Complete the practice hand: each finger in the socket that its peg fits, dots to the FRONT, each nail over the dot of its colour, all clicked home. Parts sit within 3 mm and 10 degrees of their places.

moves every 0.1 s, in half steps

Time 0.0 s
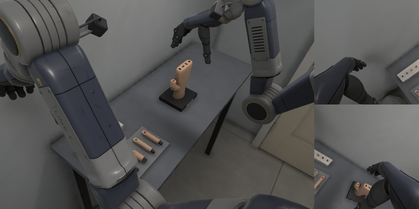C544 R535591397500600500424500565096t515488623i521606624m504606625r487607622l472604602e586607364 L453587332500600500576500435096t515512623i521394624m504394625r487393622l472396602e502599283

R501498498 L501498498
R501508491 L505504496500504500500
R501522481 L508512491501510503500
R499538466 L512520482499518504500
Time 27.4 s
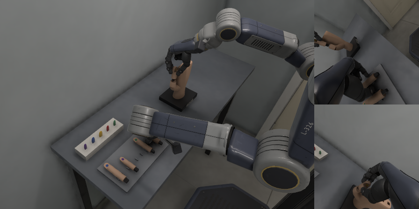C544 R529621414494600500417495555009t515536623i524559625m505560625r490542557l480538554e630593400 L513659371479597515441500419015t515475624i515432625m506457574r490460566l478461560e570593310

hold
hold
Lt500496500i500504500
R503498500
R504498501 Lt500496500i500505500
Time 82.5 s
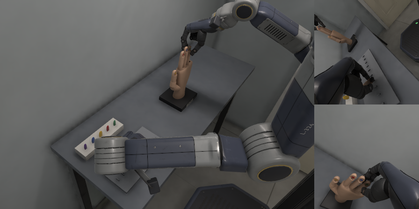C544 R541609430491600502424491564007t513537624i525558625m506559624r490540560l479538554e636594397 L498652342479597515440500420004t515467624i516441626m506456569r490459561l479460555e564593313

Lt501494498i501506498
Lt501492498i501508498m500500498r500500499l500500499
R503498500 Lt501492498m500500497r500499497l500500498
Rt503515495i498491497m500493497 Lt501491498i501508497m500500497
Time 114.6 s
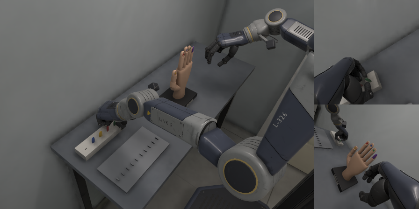C544 R569623437472596503404472502030t515524624i524569625m506569625r490540566l479539559e651588375 L479656381496600509584508446003t518466606i518439608m506456574r490460566l479461559e552591304

hold
Li500505500
Li500505500
Lt500499500i500505500
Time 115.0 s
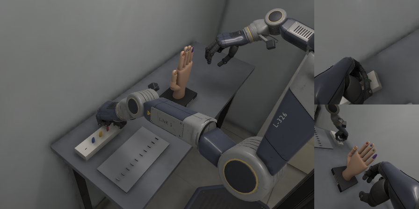C544 R569623437472596503404472502030t515524624i524569625m506569625r490540566l479539559e651588375 L479656381496600509584508447000t518464606i519445608m507457574r490460566l479461559e553591304

Lt500498500i501505500
Lt500497500
Lt500496500
Lt500499499i500501499
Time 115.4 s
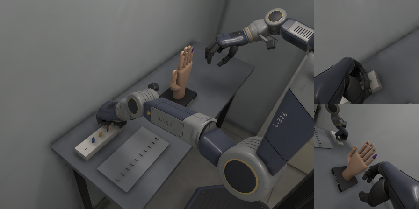C544 R569623437472596503404472502030t515524624i524569625m506569625r490540566l479539559e651588375 L479656381496600509584508447000t517462607i519448609m507457574r490460566l479461559e553591304

Lt501497498i501504497m500500498r500500497l500499498
Lt501497497m500500497l501500497
L501492498t501496498i501505497m500500497r500500497l501500497
L500482500m500500497r500500497l501500497
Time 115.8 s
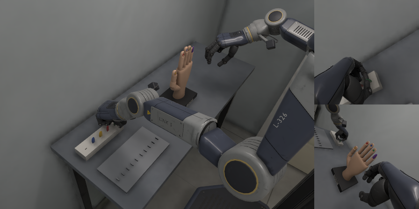C544 R569623437472596503404472502030t515524624i524569625m506569625r490540566l479539559e651588375 L479656381496600509584508446000t518462606i520448608m507456571r490460563l479461557e553591304

L502476501m500500497r500500497
L502474501m500500497r500500497l500500498
L503480500m500500497r500500497l500500498
hold
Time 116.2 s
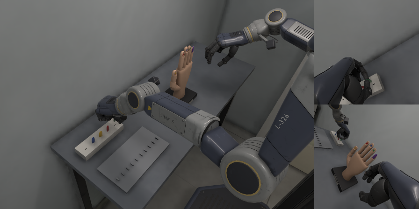C544 R569623437472596503404472502030t515524624i524569625m506569625r490540566l479539559e651588375 L479651381496600509584508446000t518462606i520449608m507456567r490460559l479461554e553591303

Lm500500497r500499497l500499498
hold
hold
L503480500m500499498r499499499l500499499e498498493
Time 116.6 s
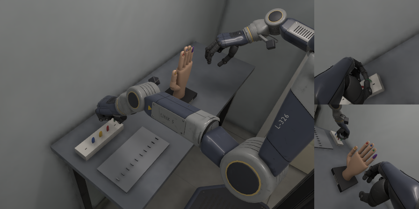C544 R569623437472596503404472502030t515524624i524569625m506569625r490540566l479539559e651588375 L479651381496600509584508446000t518462606i520449608m507456564r490459557l479460552e553591303

L509462502502500501500
L527448511
L547440521r500498499l500499500
L562440528502502501500
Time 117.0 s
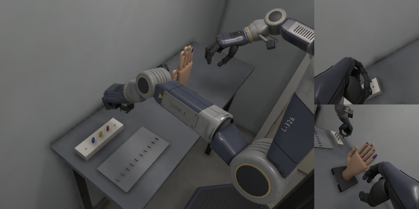C544 R569623437472596503404472502030t515524624i524569625m506569625r490540566l479539559e651588375 L486639385495599510584510447000t518462606i520449608m507455563r490457556l478459551e558592304

L573444533
L576446539
L578446540500500503500
L578448540
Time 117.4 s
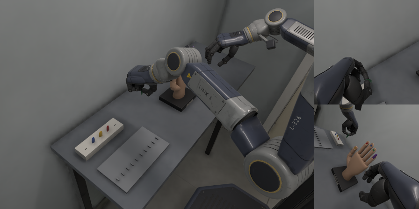C544 R569623437472596503404472502030t515524624i524569625m506569625r490540566l479539559e651588375 L500628392494599511583511446000t518462606i520449608m507455563r490457556l478458551e566593306

L579448538502502501500
L580446537e473498502
L582446535e452496506
L577446534502500501500e437492517
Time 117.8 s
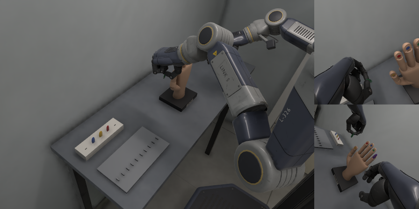C544 R569623437472596503404472502030t515524624i524569625m506569625r490540566l479539559e651588375 L520615402493599512583512446000t518462606i520449608m507455563r490457556l478458551e562593307

L575446537502502501500
L576446539
L575450543500502500500
L566462556502502501500
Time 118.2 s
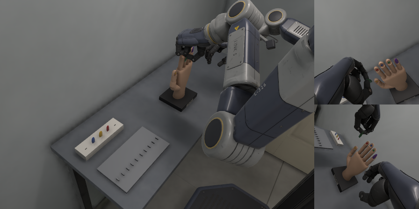C544 R569623437472596503404472502030t515524624i524569625m506569625r490540566l479539559e651588375 L536604411492599513582514445000t518462606i520449608m507455563r490457556l478458551e546589317

L553476569
L536490568502500501500
L518502559
L499510540
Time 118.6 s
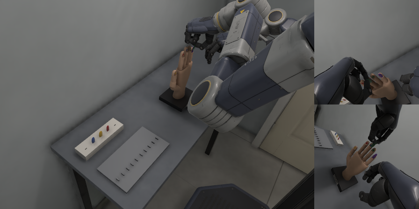C544 R569623437472596503404472502030t515524624i524569625m506569625r490540566l479539559e651588375 L542603426491599513582515445000t518462606i520449608m507455563r490457556l478458551e540583334

L491510521
L492506507
hold
hold
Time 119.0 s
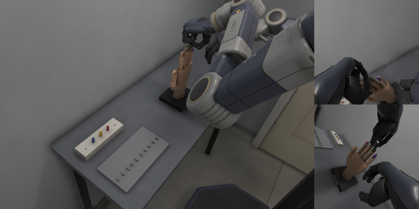C544 R569623437472596503404472502030t515524624i524569625m506569625r490540566l479539559e651588375 L541604428491599514582515445000t518462606i520449608m507455563r490457556l478458551e540582336

hold
L501498498
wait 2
L501500498498502499500
hold
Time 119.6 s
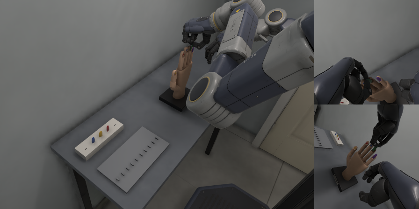C544 R569623437472596503404472502030t515524624i524569625m506569625r490540566l479539559e651588375 L541604428492599513582514444000t518462606i520449608m507455563r490457556l478458551e540582336

L500500500
hold
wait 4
L501500496
Le494498498
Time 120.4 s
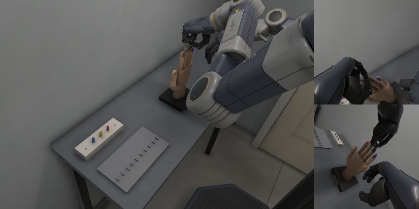C544 R569623437472596503404472502030t515524624i524569625m506569625r490540566l479539559e651588375 L541604428492599513582514444000t518462606i520449608m507455563r490457556l478458551e540582336

hold
hold
hold
L500498500500504500500
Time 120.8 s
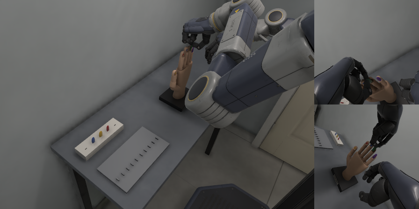C544 R569623437472596503404472502030t515524624i524569625m506569625r490540566l479539559e651588375 L541604428492599513582514444000t518462606i520449608m507455563r490457556l478458551e539581336

L498500503497508500500
L499504502497506500500
L498506499
L501506496500494500500
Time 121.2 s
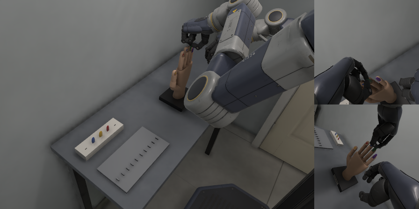C544 R569623437472596503404472502030t515524624i524569625m506569625r490540566l479539559e651588375 L540605429492599512579513441000t518462606i520449608m507455563r490457556l478458551e538581336

L502504497503488500500t501495498i500504498
L502504497503488500500
L502502497501488498500
L502502497500492500500
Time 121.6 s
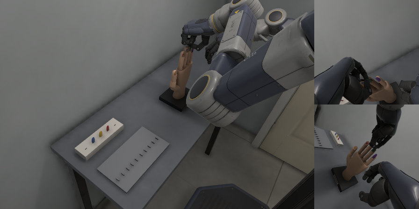C544 R569623437472596503404472502030t515524624i524569625m506569625r490540566l479539559e651588375 L541606428492599513585514448000t518462606i519449608m507455563r490457556l478458551e540581338

hold
hold
Lt501498499i500502499
L501500498t500501500i500501500
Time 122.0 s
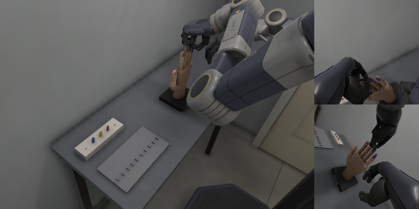C544 R569623437472596503404472502030t515524624i524569625m506569625r490540566l479539559e651588375 L541606428491599512585514449000t518462606i519449608m507455563r490457556l478458551e540581338

Lt500502500i500499500
Lt500503500i500497500
L501498498t500504500i500495500
L501494498t500507501i499489500m500501503r500501502l500501501
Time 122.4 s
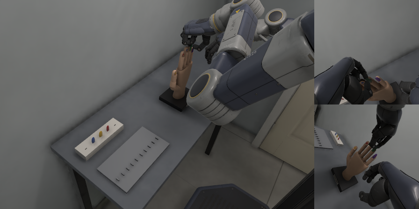C544 R569623437472596503404472502030t515524624i524569625m506569625r490540566l479539559e651588375 L541606428491599512585514449000t518465606i519446608m507455563r490457556l478458551e540581338

L500488497t500504500i499490500m500501506r500500504l500500503
L501482496i499494500m500500506r500501504l500501503
L505482494i499499500m500500506r500503504l501503504
L510486493m500500505r500503504l501502505
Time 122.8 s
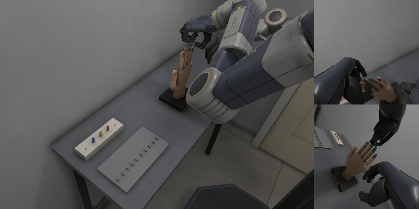C544 R569623437472596503404472502030t515524624i524569625m506569625r490540566l479539559e651588375 L541603428491599512585514449007t518469606i518437608m507456570r490459560l478460555e540581339

L516492489m500500504r500502504l500500503
L519498489r500500502l500499503
L513500493r500500502l500500502
Lm500500501
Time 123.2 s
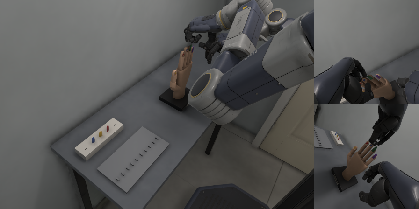C544 R569623437472596503404472502030t515524624i524569625m506569625r490540566l479539559e651588375 L544602426491599512585514449007t518469606i518437608m507456573r490460565l478461559e541581339

Lr500500502
hold
Lr500499501
L500504500501498498500
L499508502500498497500
L502508501
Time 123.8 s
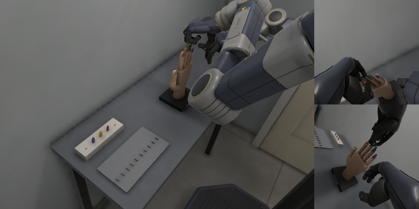C544 R569623437472596503404472502030t515524624i524569625m506569625r490540566l479539559e651588375 L544603427492599512586513450007t518469606i518437608m507456574r490460566l478461560e541581339

L503508500
L501510498
L500510497
hold
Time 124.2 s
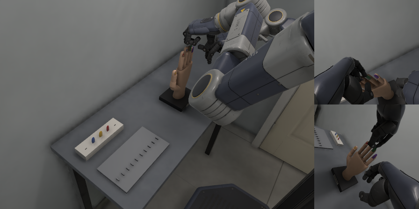C544 R569623437472596503404472502030t515524624i524569625m506569625r490540566l479539559e651588375 L544605427492599512586513450007t518469606i518438606m507456574r490460566l478461560e541582338

Li500499502
hold
hold
L501498498i499498503
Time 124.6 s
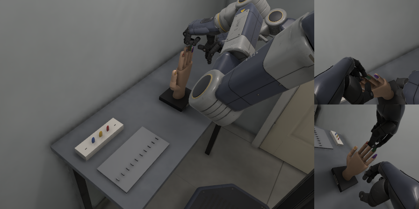C544 R569623437472596503404472502030t515524624i524569625m506569625r490540566l479539559e651588375 L544605427492599513586513450006t518469606i518438606m507456574r490460566l478461560e541582338

L501488496
L500478487e491496498
L495474474e490500487
L487480445500502500500i500501499e499516456
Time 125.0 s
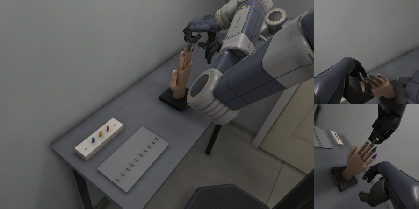C544 R569623437472596503404472502030t515524624i524569625m506569625r490540566l479539559e651588375 L543601425492599512586513450007t518469606i517436609m507456574r490460566l478461560e540581338

L478492420e512530426
L457510419498500499500e524534410
L435526430498500499500e538532408
L425534440e554528413
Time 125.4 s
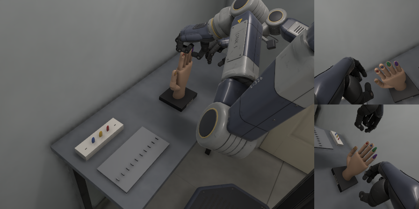C544 R569623437472596503404472502030t515524624i524569625m506569625r490540566l479539559e651588375 L534603408493599512585512449007t518469606i518437608m507456574r490460566l478461560e545588319

L420536443
L417538447498502499500
L419540448
L420542446
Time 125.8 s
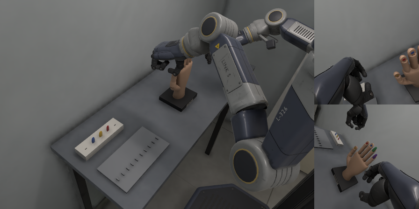C544 R569623437472596503404472502030t515524624i524569625m506569625r490540566l479539559e651588375 L516611397495599511585510448007t518469606i518437608m507456574r490460566l478461560e562593307

L421544445
L420542443500500500500
L420540443
L421540445
